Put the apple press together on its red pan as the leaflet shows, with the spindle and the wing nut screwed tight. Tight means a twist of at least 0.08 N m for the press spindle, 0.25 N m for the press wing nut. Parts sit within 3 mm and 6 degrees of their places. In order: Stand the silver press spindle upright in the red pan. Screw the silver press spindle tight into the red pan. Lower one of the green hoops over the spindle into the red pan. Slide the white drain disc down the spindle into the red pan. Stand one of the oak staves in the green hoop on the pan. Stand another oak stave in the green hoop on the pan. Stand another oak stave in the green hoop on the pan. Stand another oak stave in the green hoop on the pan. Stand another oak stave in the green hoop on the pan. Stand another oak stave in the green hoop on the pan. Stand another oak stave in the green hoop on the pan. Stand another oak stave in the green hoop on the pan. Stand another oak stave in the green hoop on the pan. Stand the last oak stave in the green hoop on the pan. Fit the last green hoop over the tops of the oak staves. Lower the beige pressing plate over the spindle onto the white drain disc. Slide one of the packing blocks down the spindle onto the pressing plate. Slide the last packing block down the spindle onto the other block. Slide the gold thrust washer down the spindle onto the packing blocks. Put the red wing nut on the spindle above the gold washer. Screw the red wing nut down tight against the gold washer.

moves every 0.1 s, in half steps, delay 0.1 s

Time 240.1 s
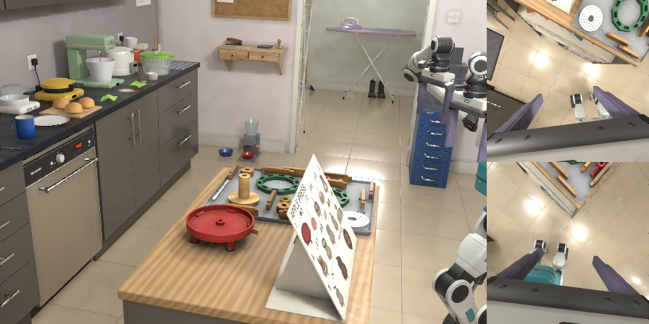C521 R678636729500600500467500594128e680603796 L668635628500600500467500594128e733601609

hold
R500496500 L500496500
R500484500e500484500 L500484500e500484500
R500468500e500466500 L500468500e501466498
R500456500e500456500 L500454500e500456500
R500448500e502454496 L500448500e497454505
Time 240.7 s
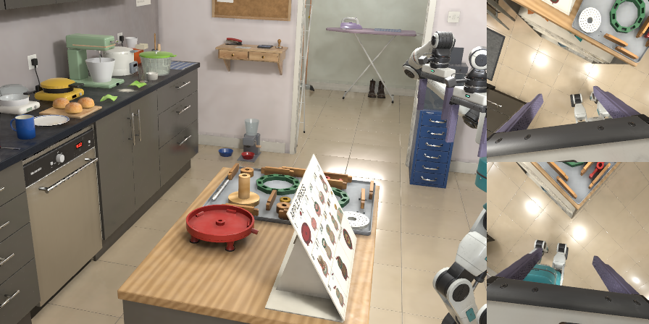C521 R678629729500600500467500594128e680597796 L668628628500600500467500594128e733595609

R500448500e502456496 L500450500e499456506
R500460500e500460500 L500460500e500460500
R500462500e499460502 L500462500e501460498
R500460500e500460500 L500460500e501458498
R500458500e500460500 L500458500e500458500
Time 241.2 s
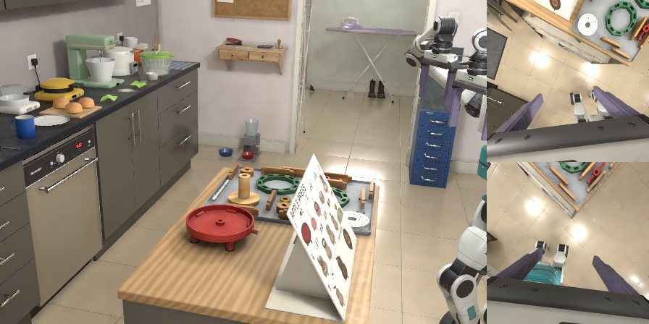C521 R678617729500600500467500594128e680586795 L668616627500600500467500594128e733583610

R500460500e500460500 L500460500e500460500
R500464500e499462502 L500464500e501462498
R500476500e498466504 L500476500e502466492
L500490500
hold
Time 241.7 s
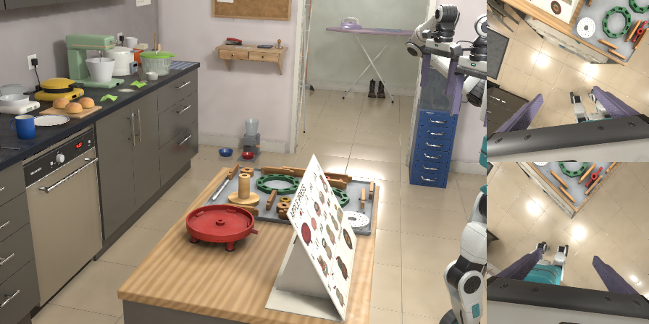C521 R678609729500600500467500594128e680577796 L668608628500600500467500595128e733575609

R500500500
hold
hold
R494498481e503486486
R488500459e506474472
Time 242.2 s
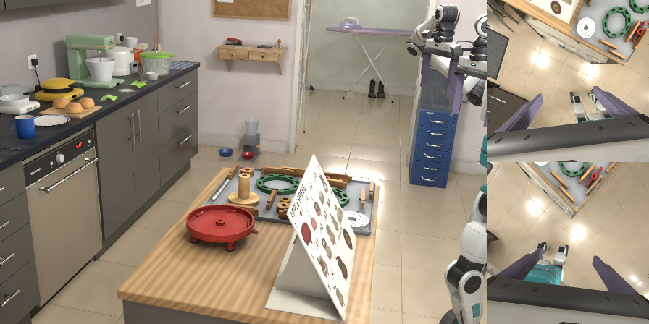C521 R678609729500600500467500594128e680577796 L669608628500600500467500594128e733574609

R484500441e509464457
R479500430e513458446
R477498424e513462437
R476500421e503476431
R476500421e496488427
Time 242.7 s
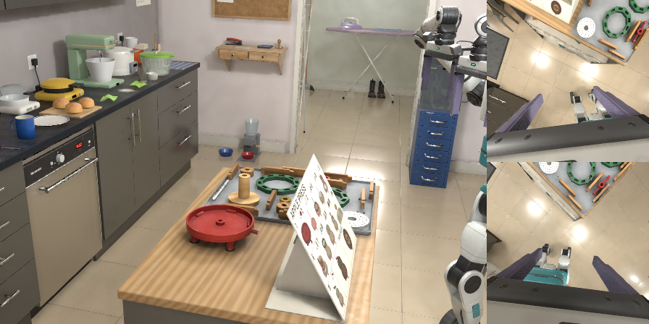C521 R673609711500600500467500594128e682568783 L669608628500600500467500594128e733574609

R475500423
R477500424
R480500428
R482500440
R487500457
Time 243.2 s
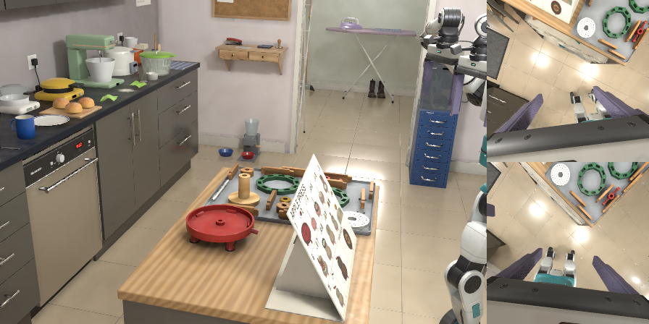C521 R667609691500600500467500594128e681567762 L668608627500600500467500594128e733574609

R493500478
hold
hold
hold
hold
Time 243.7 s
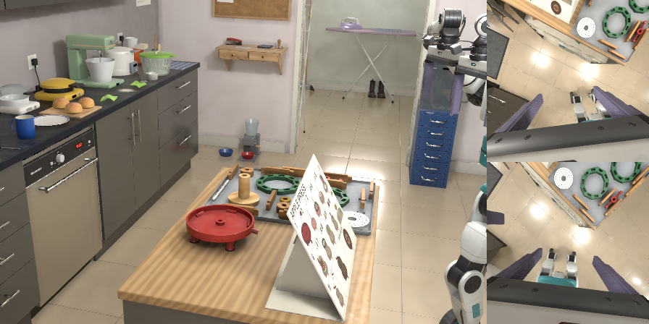C521 R666609687500600500467500594128e682567756 L668608628500600500467500594128e733574609

B500500498
B501500493
B503500486
B505500478
L497500501 B507500471
B508500464
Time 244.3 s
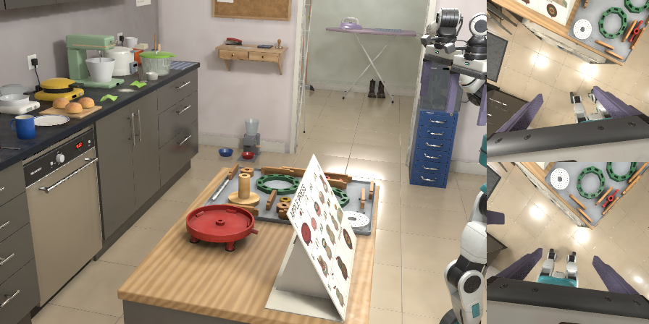C521 R664609690500600500471500596128e682567759 L664608631500600500471500596128e728574610

R499500502 L499500502 B509500457
B510499450
L499500502 B512499445
L498500504 B513499439
B514499434
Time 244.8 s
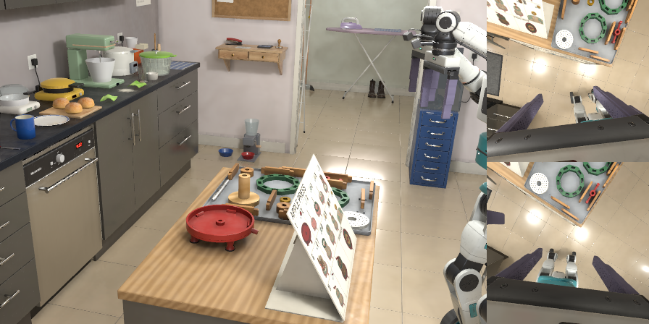C521 R656609708500600500488500599128e686567772 L646608649500600500488500599128e705574618

R499500502 B515499430
B516499427
B517499423
B517499420
R502500501 B517499418
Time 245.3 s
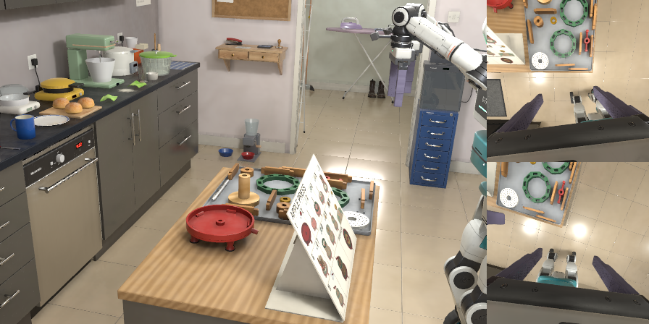C521 R650609740500600500518500598128e699567795 L623608688500600500518500598128e667574643

B517499417
B518499417
B518498417
B518498418
B517499420
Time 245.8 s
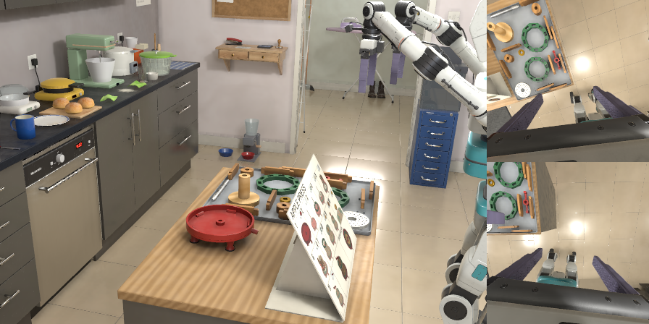C521 R654609771500600500545500589128e714567809 L613608729500600500545500589128e645574670

B517499422
B516499425
B515499428
B514499432
B514499437
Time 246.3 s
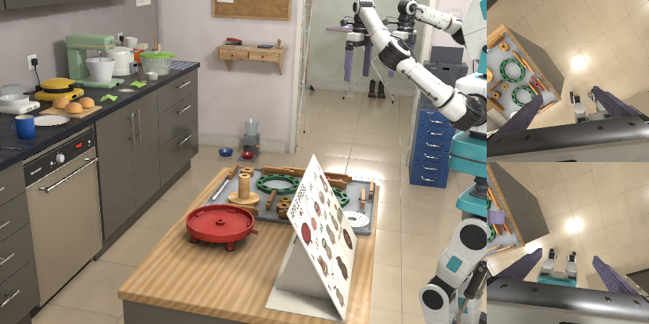C521 R666609801500600500569500573128e735567819 L615608772500600500569500573128e628574706

B512499443
R498500499 B511500448
B510500454
L499500497 B508500461
B507500469
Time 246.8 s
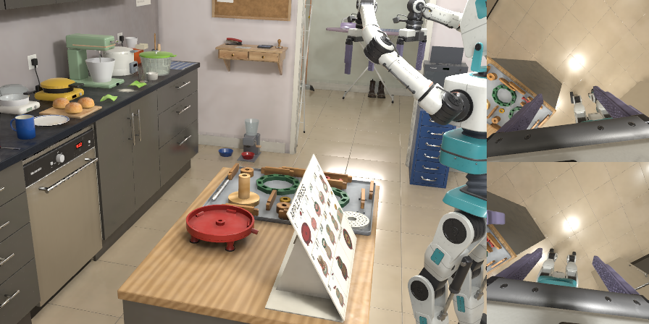C521 R682609821500600500583500555128e753567823 L625608804500600500583500555128e623574739

B505500475
R498500499 B504500482
R498500499 L498500499 B502500490
B501500497
B503500502
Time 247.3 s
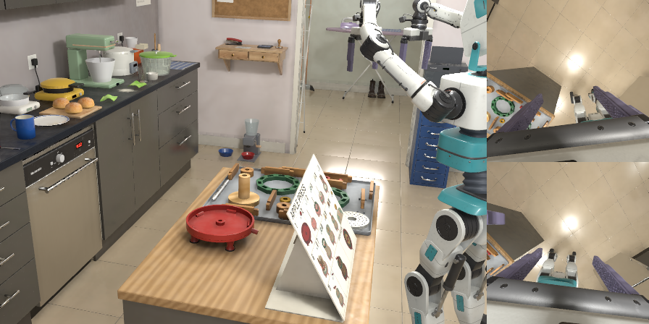C521 R687609826500600500587500549128e758567823 L629608813500600500587500549128e623574746

B507500504
B511500506
B516500508
B520500510
B524500512
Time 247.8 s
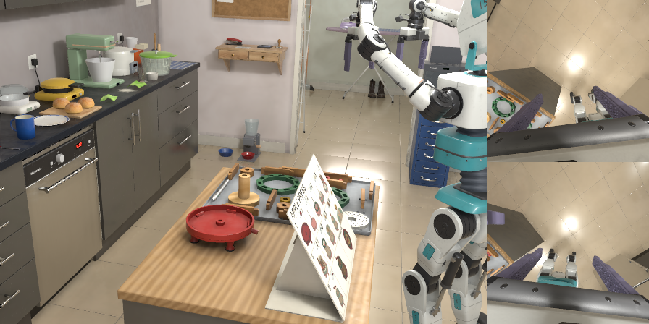C521 R682609830500600500586500551128e752567829 L625608816500600500586500551128e619574749

B527500514
B531500515
B535501517
B539501520
L498500499 B542501522
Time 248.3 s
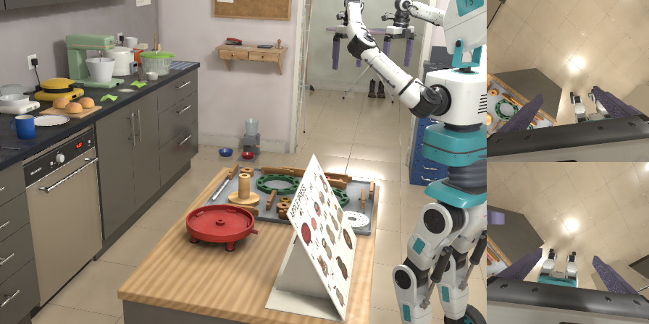C521 R670609840500600500583500555128e740567842 L613608823500600500583500555128e611574756

L498500499 B545501523
R498500499 B548501525
B552501527
B555501528
B557502529
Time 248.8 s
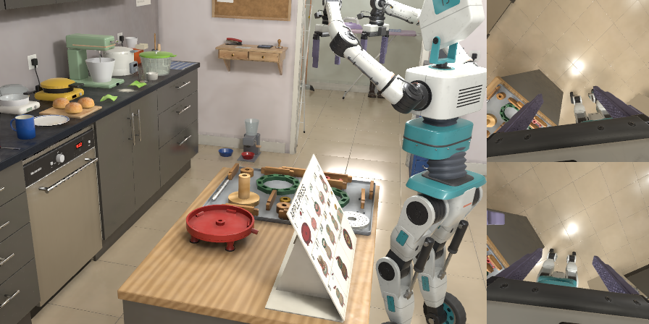C521 R643609856500600500577500564128e710567868 L589608834500600500577500564128e592574768

B560502530
B562502532
L498502499 B565502533
B567502534
B569502535
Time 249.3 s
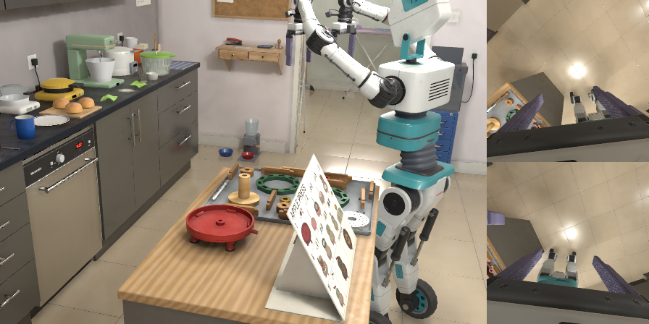C521 R610609873500600500569500572128e674567893 L559608844500600500569500572128e569574779

B570502536
B571502537
B573503538
B574503538
B574503538
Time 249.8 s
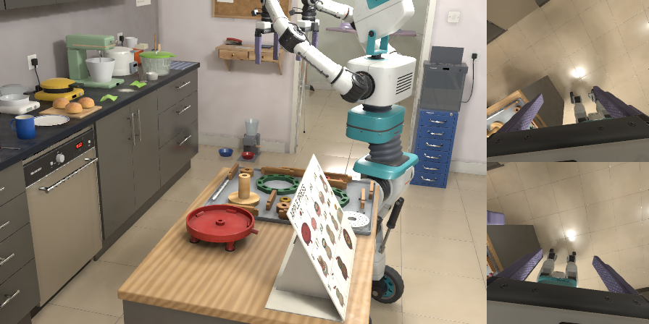C521 R574609886500600500559500581128e640567912 L527608851500600500559500580128e548574787

B575502538
B576502539
B576503539
B575503539
B574503538
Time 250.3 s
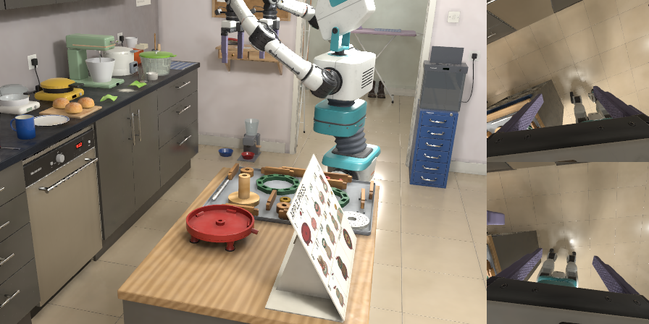C521 R530609895500600500547500588128e591567931 L488608853500600500547500588128e518574793

B574503538
B574502537
B573502537
B571502537
B569503536
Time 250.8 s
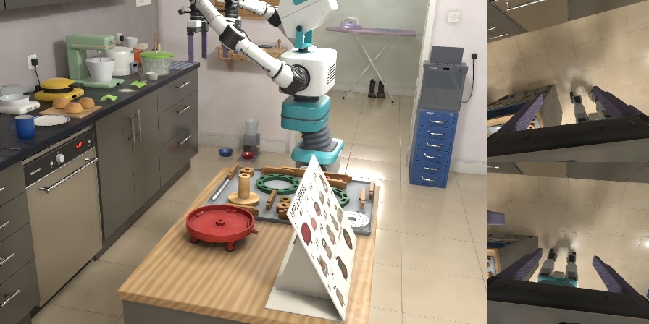C521 R485609898500600500534500594128e541567942 L450608850500600500534500594128e489574795

B568502535
B566502534
B564502533
B562502531
B559501530
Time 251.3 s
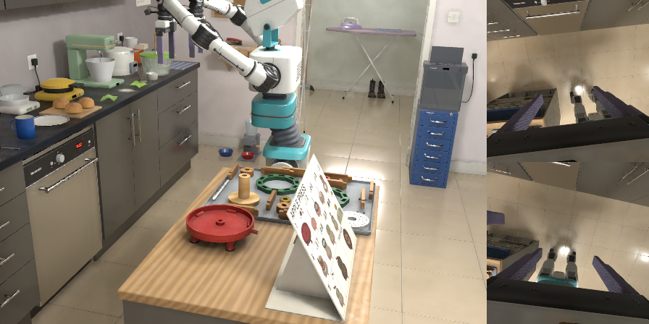C521 R445609895500600500521500598128e494567945 L416608843500600500521500598128e462574793

B557501529
B554501528
B551502526
B547501524
B544501523
